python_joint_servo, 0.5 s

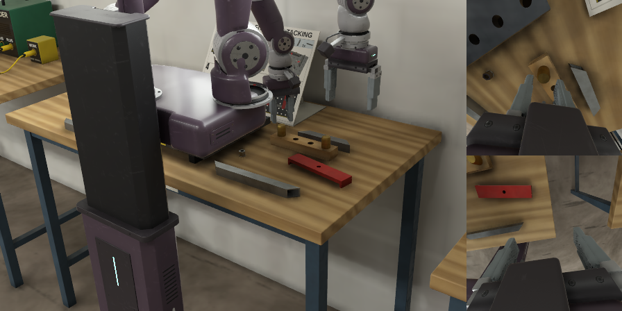R joints 41 -1 19 131 0 31 -41, 245 -351 1118, -1 1 -100, 0 -100 -1, 94. L joints -33 44 23 88 -1 24 83, 413 -38 946, 1 0 -100, 76 -65 1, 37. Torso joints 834. Base. Camera -872 -970 1603, 68 59 -44, 64 -77 -5
right.servo_j([0.714, -0.025, 0.339, 2.290, -0.006, 0.549, -0.710])
right.gripper.move(0.094)
left.servo_j([-0.573, 0.773, 0.399, 1.534, -0.015, 0.427, 1.452])
left.gripper.move(0.037)
torso.move(0.834)
base.move(0.000, 0.000, 0.000)

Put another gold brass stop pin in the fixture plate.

right.servo_j([0.714, -0.025, 0.339, 2.289, -0.007, 0.549, -0.709])
left.servo_j([-0.569, 0.805, 0.408, 1.516, -0.016, 0.404, 1.448])
